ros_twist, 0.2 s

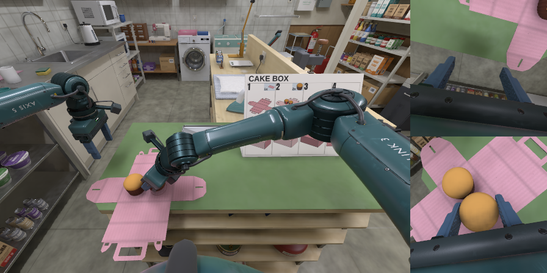R 434 113 930, 31 48 -82, 84 -54 0, 57. L 557 288 966, 0 0 -100, -100 8 0, 80. Base. Head -6 39. Camera 114 -9 1343, 77 -8 -64, -11 -99 0

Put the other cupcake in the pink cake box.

right_twist: {linear: {x: -0.002, y: -0.004, z: -0.037}, angular: {x: 0.00, y: 0.04, z: 0.00}}
right_gripper: {position: 0.054}
left_twist: {linear: {x: 0.000, y: 0.000, z: 0.000}, angular: {x: 0.00, y: 0.00, z: 0.00}}
left_gripper: {position: 0.080}
cmd_vel: {linear: {x: 0.000, y: 0.000}, angular: {z: 0.00}}
head: {pan: 0.00, tilt: 0.00}
